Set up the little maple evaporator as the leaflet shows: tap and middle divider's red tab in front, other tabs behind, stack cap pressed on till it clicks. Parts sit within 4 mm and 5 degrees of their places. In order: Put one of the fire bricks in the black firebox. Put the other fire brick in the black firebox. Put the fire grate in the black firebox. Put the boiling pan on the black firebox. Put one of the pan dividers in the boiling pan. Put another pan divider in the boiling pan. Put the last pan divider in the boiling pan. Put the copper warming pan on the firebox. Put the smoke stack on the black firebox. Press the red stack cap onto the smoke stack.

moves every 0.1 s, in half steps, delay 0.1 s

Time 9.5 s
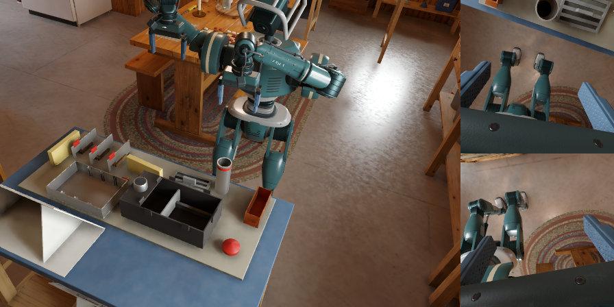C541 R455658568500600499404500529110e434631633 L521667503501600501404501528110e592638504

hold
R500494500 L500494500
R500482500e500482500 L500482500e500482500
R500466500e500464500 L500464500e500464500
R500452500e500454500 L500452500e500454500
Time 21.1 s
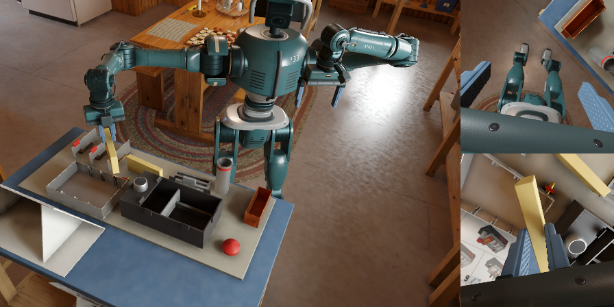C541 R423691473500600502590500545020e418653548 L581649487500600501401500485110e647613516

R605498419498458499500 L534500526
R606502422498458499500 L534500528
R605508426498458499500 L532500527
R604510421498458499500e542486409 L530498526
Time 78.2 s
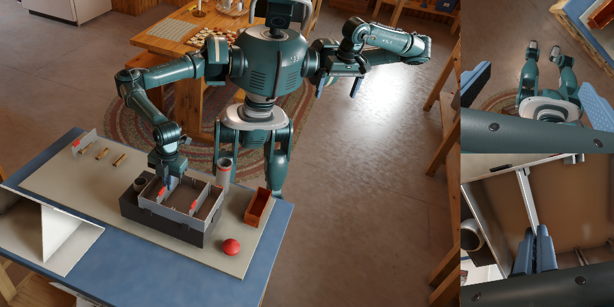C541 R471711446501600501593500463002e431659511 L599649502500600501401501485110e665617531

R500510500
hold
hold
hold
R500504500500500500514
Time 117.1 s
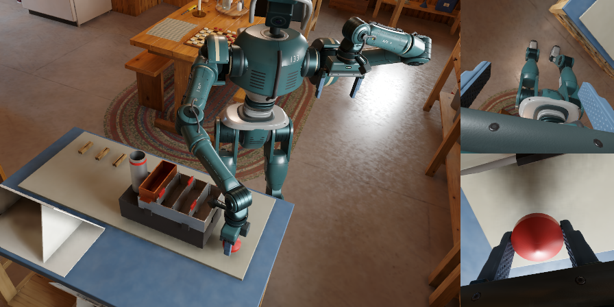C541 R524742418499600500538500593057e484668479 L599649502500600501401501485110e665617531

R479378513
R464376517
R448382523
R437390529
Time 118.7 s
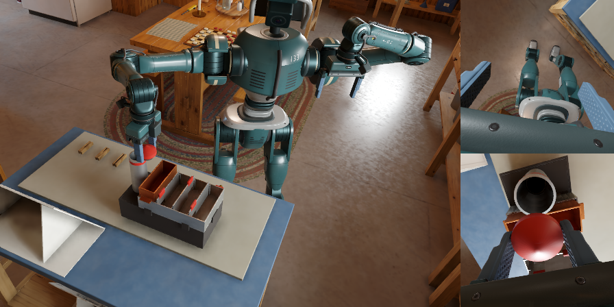C541 R455682452500600500538500593057e427646519 L599649502500600501401500485110e665617531

R468516519
R490512507
R499506502
hold
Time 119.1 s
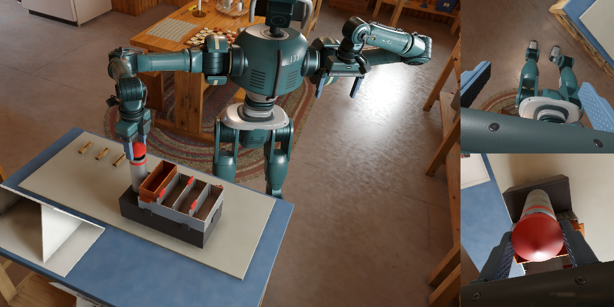C541 R446685457499600500538500593057e423648526 L599649502500600501401501485110e665617531

hold
R500502500
R502506501
R501510503
R500510500
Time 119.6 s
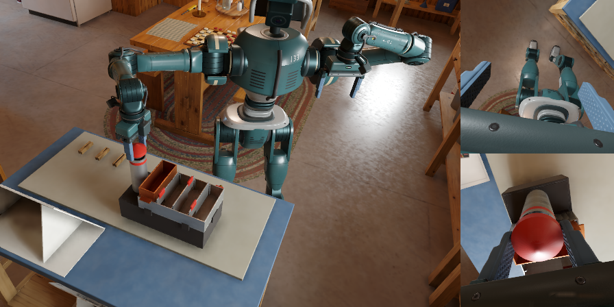C541 R447686457499600501538500593057e423648526 L599649502500600501401501485110e665617531

R500510500
R498510499
R498510499
R500510500
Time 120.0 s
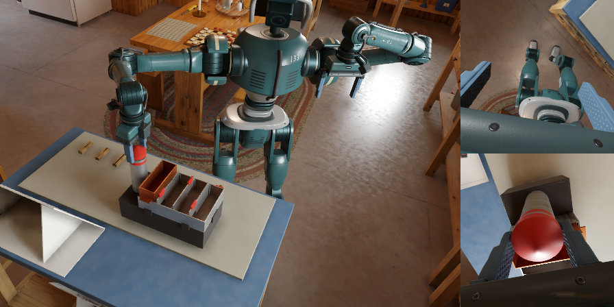C541 R446688457499600501538500593057e423649527 L599649502500600501401501485110e665617531

R500510500
R500510500
R499510502
R497514501
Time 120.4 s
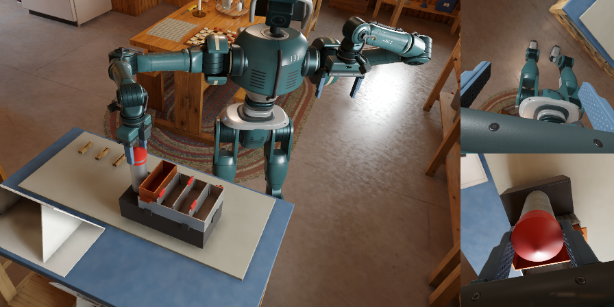C541 R447689457499600500538500593057e423649527 L599649502500600501401500485110e665617531

R497518501
R497520501
R497524501
R498502499
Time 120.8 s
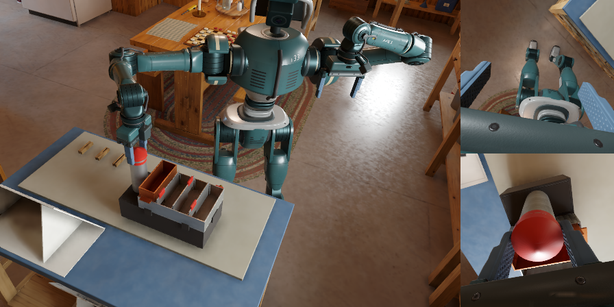C541 R447690457499600500538500593057e423649527 L599649503500600501401500485110e665617531

hold
hold
hold
hold
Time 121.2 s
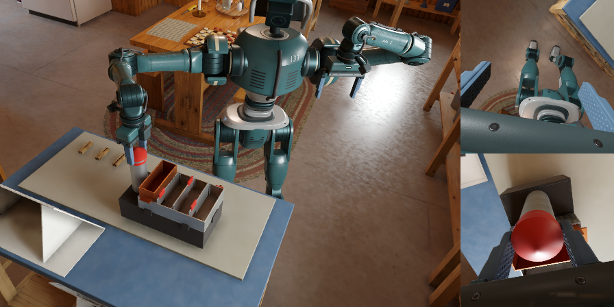C541 R447690457500600500538500593057e423649527 L599649502500600501401501485110e665617531

hold
R497502501500500500519
hold
hold
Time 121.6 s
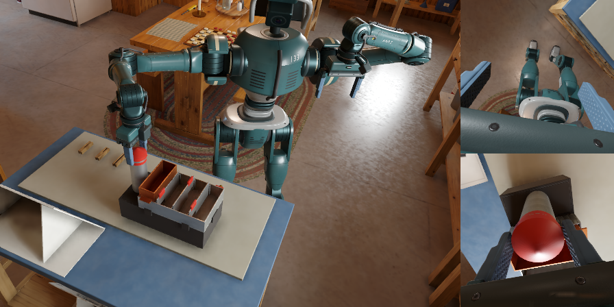C541 R446690457500600500538500593065e423649527 L599649502500600501401501485110e665617531

hold
hold
hold
R500478500
R501454503
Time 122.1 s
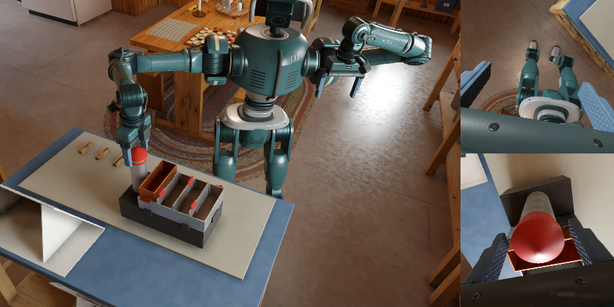C541 R446690457499600500538500593076e423649527 L599649502500600501401501485110e665617531

R500436511
R497432527
R491448570
R486472607
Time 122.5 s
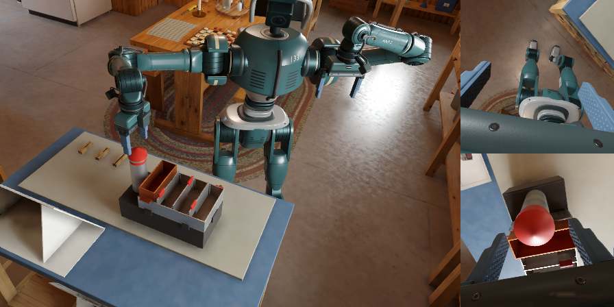C541 R446678460499600500538500593076e423648527 L599649502500600501401501485110e665617531

R486494607
R491508586
R497514547
R498512519
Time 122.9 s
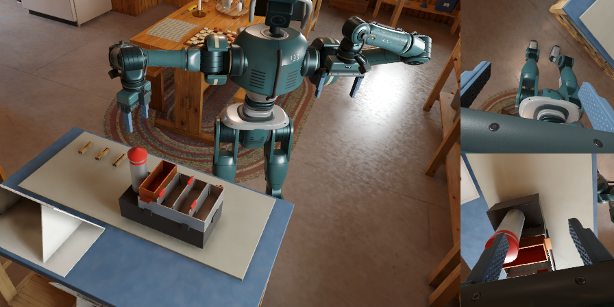C541 R443675480499600499538501593076e419652544 L599649503500600501401501485110e665617531

hold
hold
hold
hold
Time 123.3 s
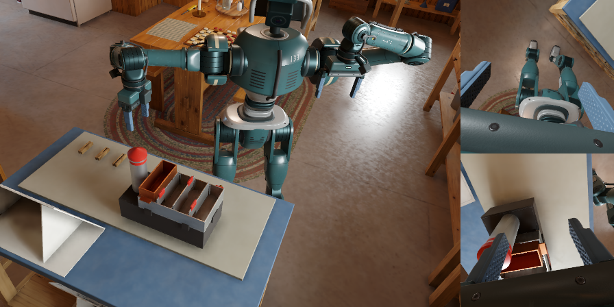C541 R443676483499600500538500593076e418653547 L599649502500600501401501485110e665617531

hold
hold
hold
hold
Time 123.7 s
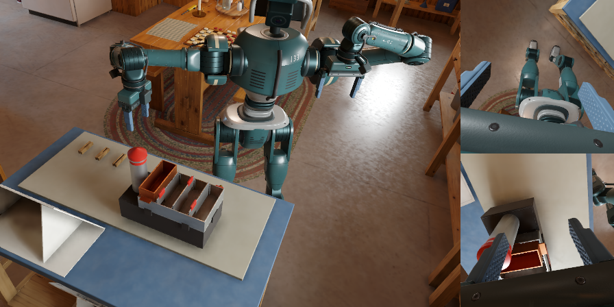C541 R443676483499600500538500593076e418653547 L599649502500600501401501485110e665617531

hold
hold
hold
hold
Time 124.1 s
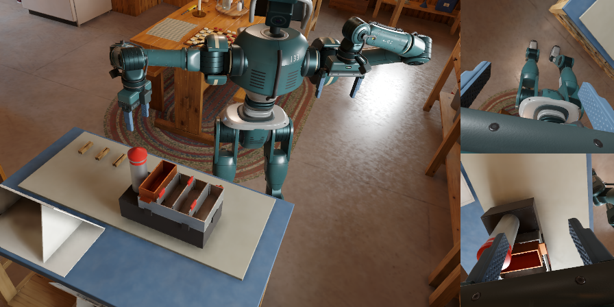C541 R443676483499600500538500593076e418653547 L599649502500600501401501485110e665617531

done
